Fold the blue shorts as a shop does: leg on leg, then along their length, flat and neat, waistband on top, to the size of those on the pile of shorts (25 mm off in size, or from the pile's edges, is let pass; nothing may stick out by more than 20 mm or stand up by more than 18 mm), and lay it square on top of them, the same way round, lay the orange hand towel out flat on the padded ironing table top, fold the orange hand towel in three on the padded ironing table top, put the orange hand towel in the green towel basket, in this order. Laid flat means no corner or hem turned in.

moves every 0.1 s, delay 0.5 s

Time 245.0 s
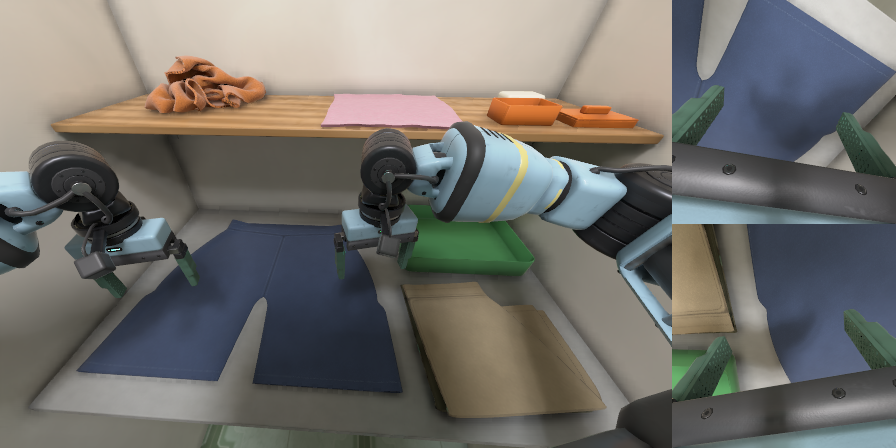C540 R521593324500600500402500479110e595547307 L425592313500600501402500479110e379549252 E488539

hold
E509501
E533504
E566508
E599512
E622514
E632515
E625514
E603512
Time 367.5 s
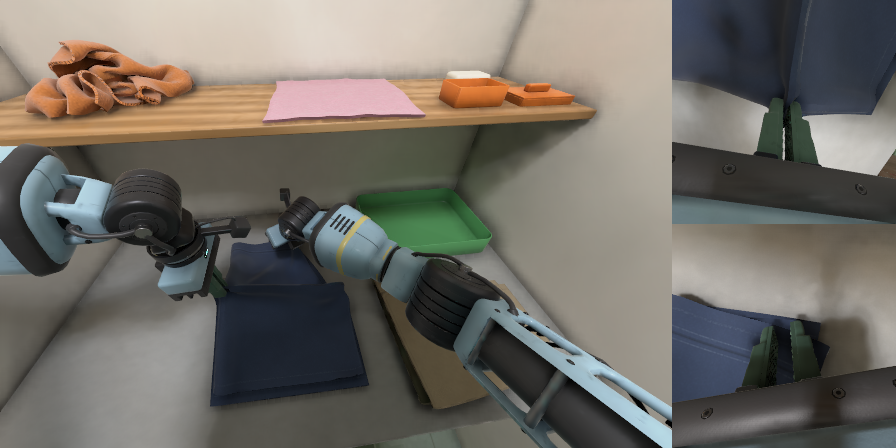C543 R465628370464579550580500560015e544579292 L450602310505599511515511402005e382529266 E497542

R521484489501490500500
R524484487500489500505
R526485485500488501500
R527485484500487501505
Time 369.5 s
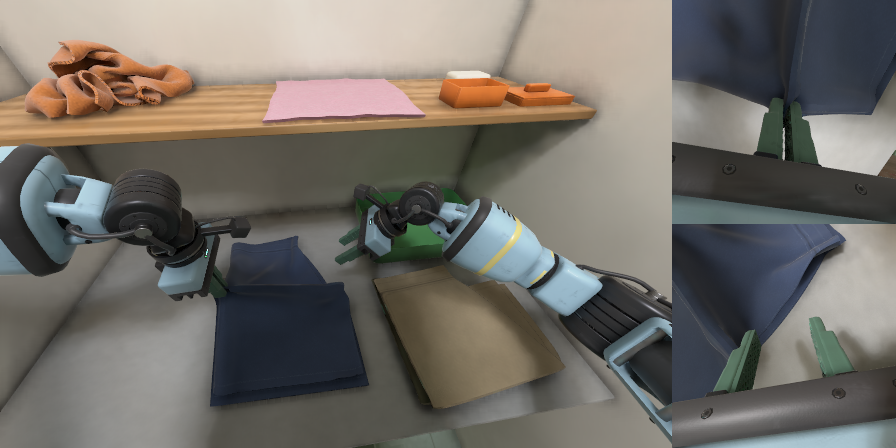C543 R508611340432573508511500599049e603584286 L450602310505599511515511402005e382529266 E497542

R512506486500492501500
R510506488500493501500
R506503493
hold
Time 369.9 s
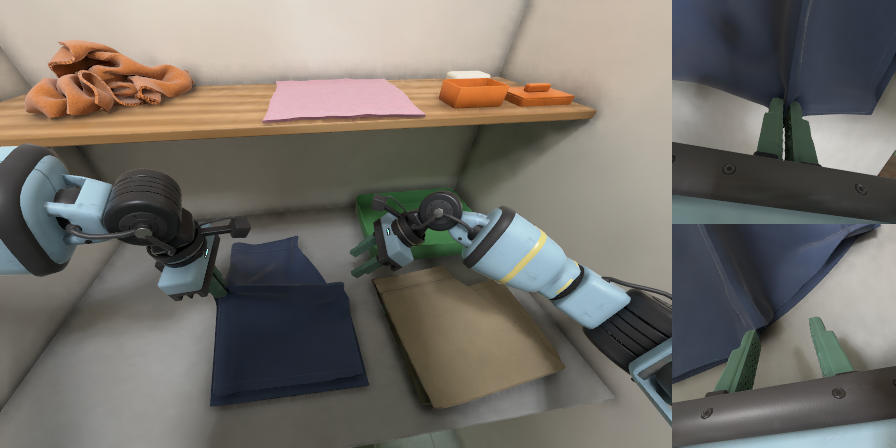C543 R515612332430572497496500600049e609585281 L450602310505599511515511402005e382529266 E497542

R500500500
hold
hold
R497499500500499498500
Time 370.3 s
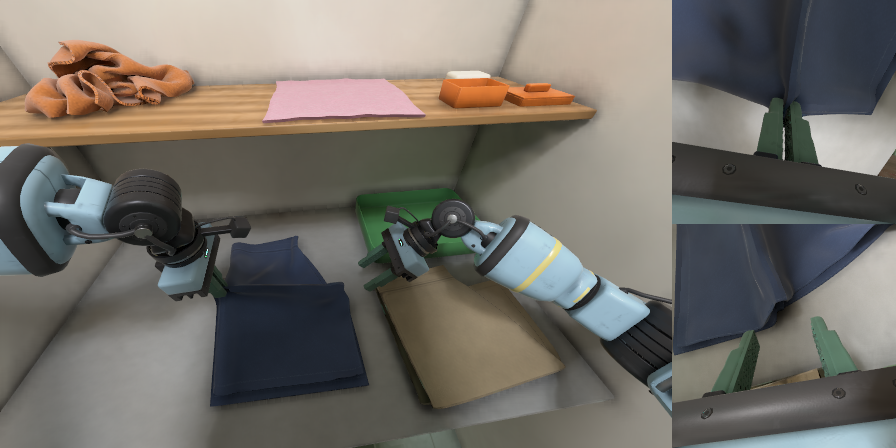C543 R520615327430571490486500599052e612586278 L450602310505599511515511402005e382529266 E497542

R494499500501499496500
R491499500501500495500
R491499499501500494500
R490499499501500493500
R490499499501500492500
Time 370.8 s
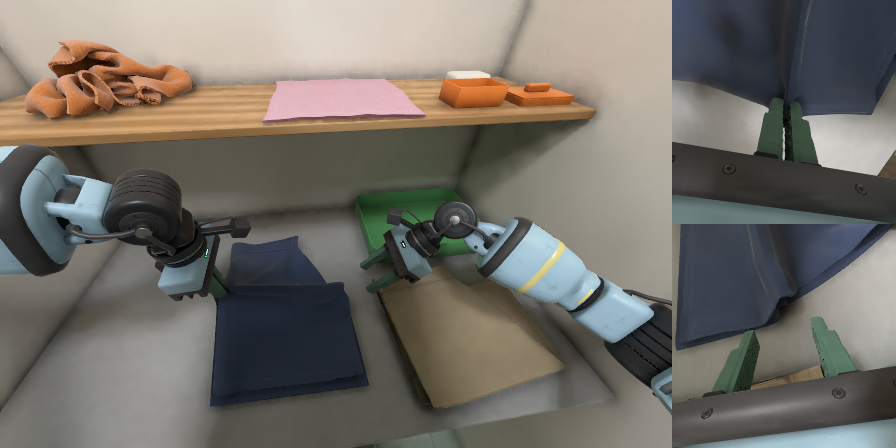C543 R520615327430571490485500599052e612586279 L450602310505599511515511402005e382529266 E497542

R490500499501500492500
R490500499501500492500
R490500499501500492500
R490500499501500492497
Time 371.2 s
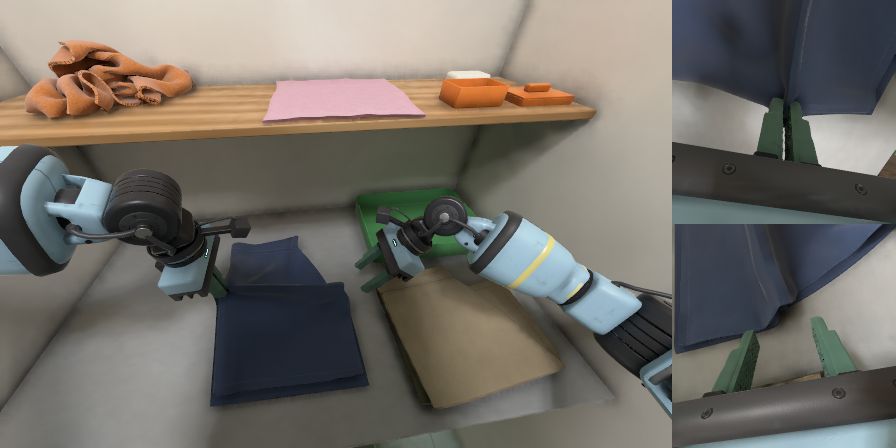C543 R516614326436576490485500599052e608584283 L450602310505599511515511402005e382529266 E497542

R490501499501500492497
R491502499501500493500
R492505499501500494500
R492509499501500495500
